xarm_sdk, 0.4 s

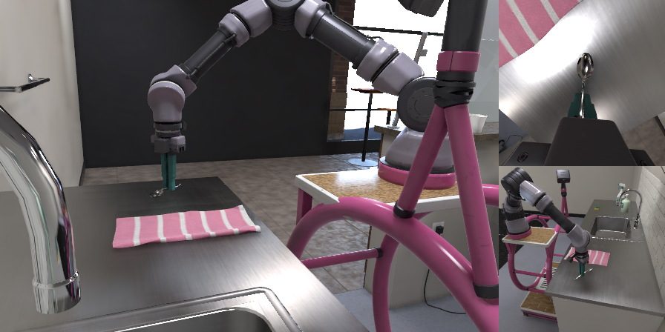R 500 478 30, 0 0 -100, 66 76 0, 6. Camera -481 623 352, 90 -35 -26, -35 -94 4
arm.set_servo_cartesian([499.9, 477.6, 30.5, -180.0, 0.1, 139.0])
arm.set_gripper_position(65)

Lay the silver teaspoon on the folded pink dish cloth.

arm.set_servo_cartesian([439.2, 472.4, 73.2, -180.0, 0.0, 132.9])
arm.set_gripper_position(63)
